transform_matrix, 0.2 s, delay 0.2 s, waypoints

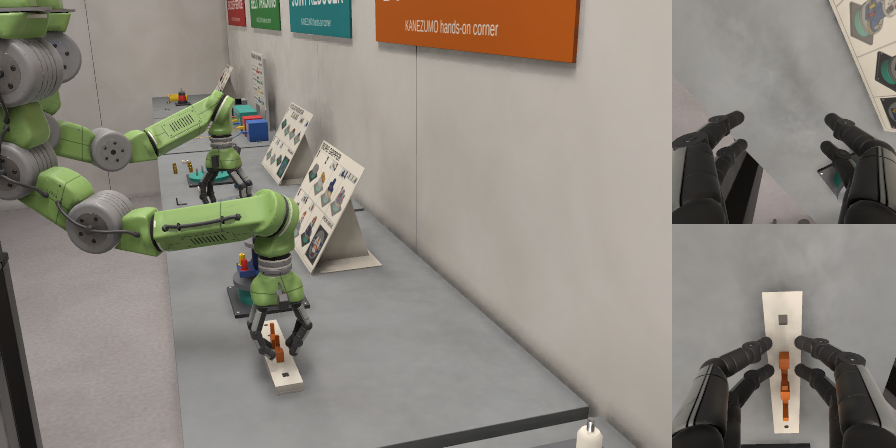R 473 -341 57, 0 0 -100, -100 0 0, 24, tips 18 -20 146, 18 20 147, -18 20 147, -18 -20 147. L 455 339 158, 0 0 -100, 81 -58 0, 90, tips 18 53 147, 18 -53 147, -18 -52 147, -18 53 147. Base. Camera 304 -1471 645, 23 93 -30, 97 -25 -3
right matrix: 0.001 -1.000 0.000 0.473 -1.000 -0.001 -0.002 -0.341 0.002 0.000 -1.000 0.057; gripper: 0.024; thumb: 0.018 -0.020 0.146; index: 0.018 0.020 0.147; middle: -0.018 0.020 0.147; ring: -0.018 -0.020 0.147
left matrix: 0.580 0.814 0.003 0.455 0.814 -0.580 -0.002 0.339 0.000 0.004 -1.000 0.158; gripper: 0.090; thumb: 0.018 0.053 0.147; index: 0.018 -0.053 0.147; middle: -0.018 -0.052 0.147; ring: -0.018 0.053 0.147
base: 0.000 0.000 0.000

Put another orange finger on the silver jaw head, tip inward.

right matrix: 0.004 -1.000 -0.005 0.471 -1.000 -0.004 0.001 -0.341 -0.001 0.005 -1.000 0.037; gripper: 0.023; thumb: 0.019 -0.019 0.147; index: 0.018 0.019 0.147
left matrix: 0.588 0.809 -0.002 0.455 0.809 -0.588 -0.002 0.338 -0.003 0.000 -1.000 0.158; middle: -0.018 -0.053 0.147; ring: -0.018 0.054 0.147
base: 0.000 0.000 -0.001
